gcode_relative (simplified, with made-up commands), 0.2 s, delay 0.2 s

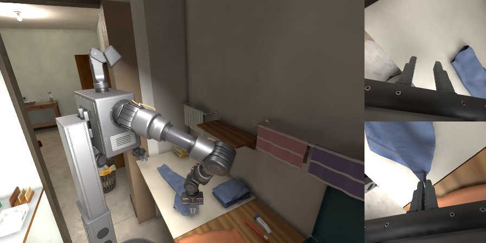R 285 -367 88, 9 11 -99, 74 -67 -1, 3. L 386 312 82, 43 -4 -90, 41 -88 24, 35. Base. Camera -247 -925 874, 62 71 -33, 74 -67 -5

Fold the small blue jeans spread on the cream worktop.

T1 G91 G1 X14.1 Y-2.9 Z12.1 A0.1 B-0.1 C-1.2 S4.6
